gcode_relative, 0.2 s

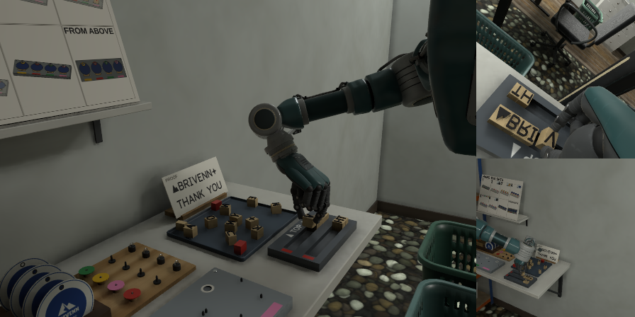R 340 -335 54, 1 2 -100, -99 11 -1, 10, tips 15 29 124, 15 64 126, 6 45 62, -11 43 56, -22 42 51. Base. Camera 87 390 412, 49 -83 -29, -87 -50 -3

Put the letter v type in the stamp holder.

G91 G1 X0.4 Y-0.2 Z-7.1 A0.0 B0.0 C0.0 S0.0
